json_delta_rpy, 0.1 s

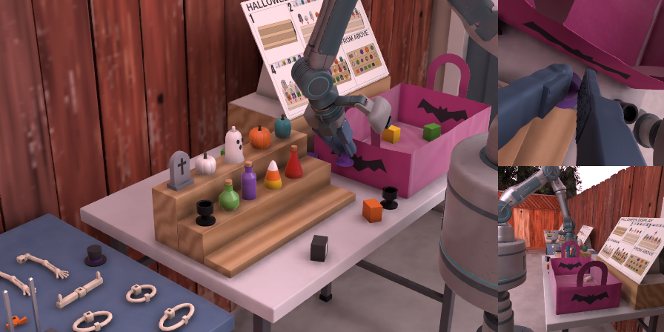R 456 -51 110, -12 -52 -85, -98 -6 18, 11. Base. Camera -345 1408 861, 54 -72 -43, -80 -60 -1

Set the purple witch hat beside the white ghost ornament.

{"arm": {"position": {"x": -0.3, "y": 0.1, "z": 1.8}, "grip": 0.08}}
